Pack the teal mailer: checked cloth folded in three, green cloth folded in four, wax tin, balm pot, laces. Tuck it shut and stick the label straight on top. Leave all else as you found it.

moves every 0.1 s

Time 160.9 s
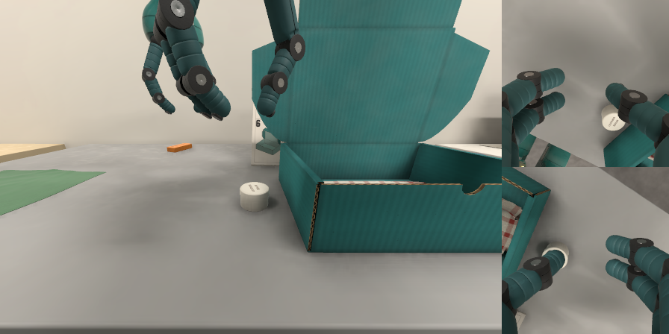C519 R498497286500600500416500446035t500474645i512525647m488525647e571424293 L470497331500600499584500554035t500526645i512475647m488475647e407437290 E500519

R460503495500518501500e459493501 L486503515500518500500
R461503497500518501500 L489503514501518500500
R463504499500518501500 L493504513500518500500
R465505501500518500500 L496505514500518500500
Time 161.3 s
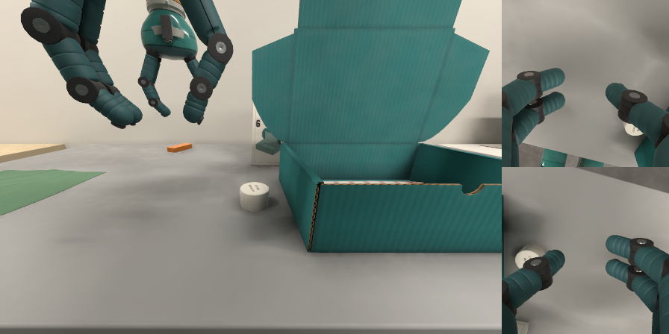C519 R479499285500600500403500474035t500474645i512525647m488525647e554423293 L465498338500600499596500526035t500526645i512475647m488475647e406440291 E500519

R467505503500518500500 L499505514500518500500
R467505504500518501500e469501495 L501505513500518500500
R467505504501518501500e469501493 L502505512501518500500
R470504504501516501500e471502493 L502505511501517500500
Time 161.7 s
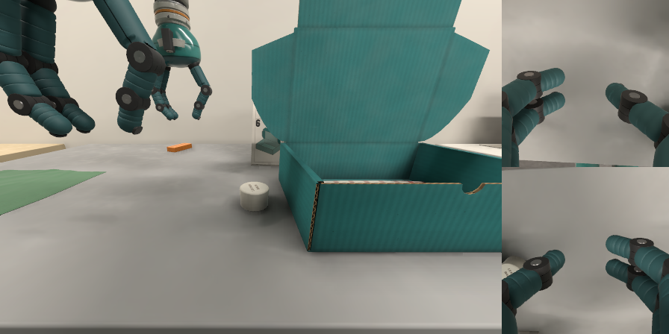C519 R464501286500600500400500501035t500474645i512525647m488525647e539423291 L465500344500600500600500499035t500526645i512475647m488475647e408442293 E500519

R482503502500510501500 L501503507500510500500
R494501501 L501501503500503500500
hold
hold
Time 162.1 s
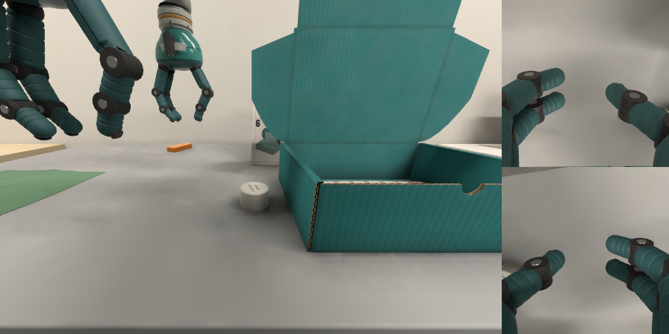C519 R461501287499600500400499507035t500474645i512525647m488525647e534424290 L465501345500600500600500493035t500526645i512475647m488475647e410443294 E500519

hold
B500502500
B500505500
L499500500 B500508500
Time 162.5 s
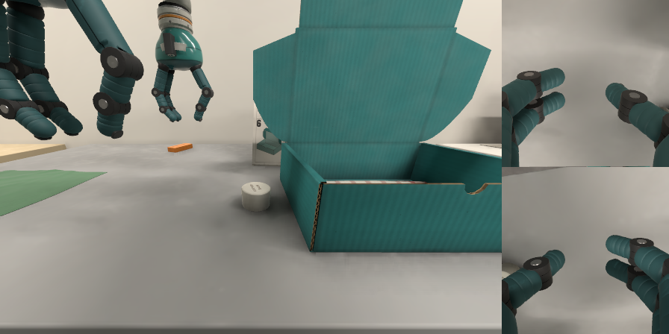C519 R461501287499600500400499507035t500474645i512525647m488525647e535424290 L465501345500600500600500493035t500526645i512475647m488475647e410443294 E500519

B500512500
B500515500
B500518500
B500522500
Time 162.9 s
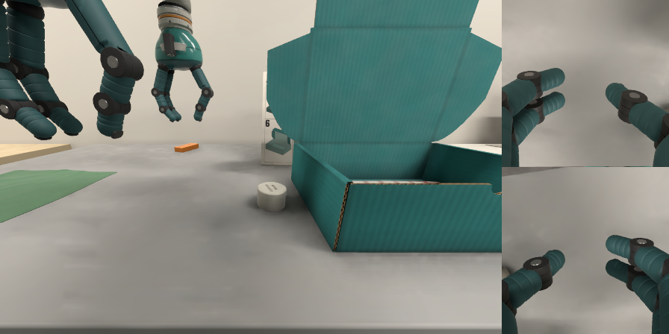C519 R461501287499600500400499507035t500474645i512525647m488525647e535424290 L465501345500600500600500493035t500526645i512475647m488475647e411443294 E500519

B500525500
B500527500
B500529500
B500531500
